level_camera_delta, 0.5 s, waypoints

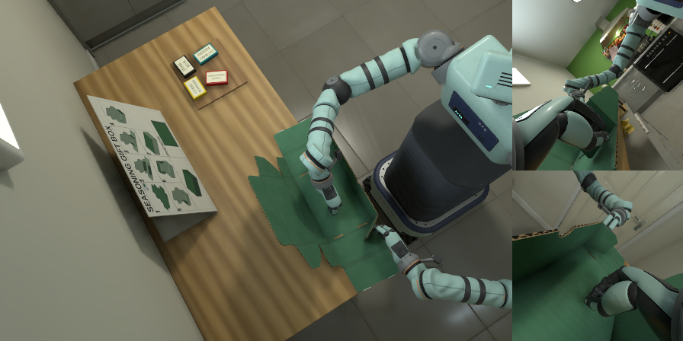R 119 1294 337, -2 100 0, 43 1 -90, 0, tips 20 37 103, 18 48 105, 3 48 105. L 257 1282 246, -36 79 50, 46 62 -64, 7, tips 13 -31 104, 17 -48 105, 3 -54 107. Base. Camera 2190, -8 94 33, 100 9 0

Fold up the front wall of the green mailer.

R506513500499500497505t492494502i499500500m500500500 L494501543504507492499t500500500i500500500m500503499 B500500500
